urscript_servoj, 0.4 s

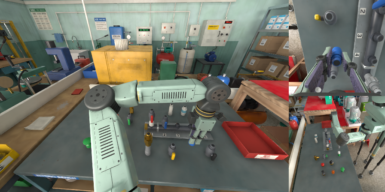R joints -31 108 72 120 66 96 -1, 544 -214 108, 1 0 -100, 100 -4 1, 23. Torso joints 616. Base. Camera 245 1 517, 84 1 -54, 2 -100 0
servoj([-0.5347, 1.8829, 1.2600, 2.1031, 1.1499, 1.6689, -0.0254])
rq_move(206)
set_torso([0.616])
set_base([0.000, 0.000, 0.0000])

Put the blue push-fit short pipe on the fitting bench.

servoj([-0.5350, 1.8432, 1.3297, 2.1814, 1.2085, 1.6057, -0.0746])
rq_move(225)
set_base([0.000, 0.000, -0.0001])
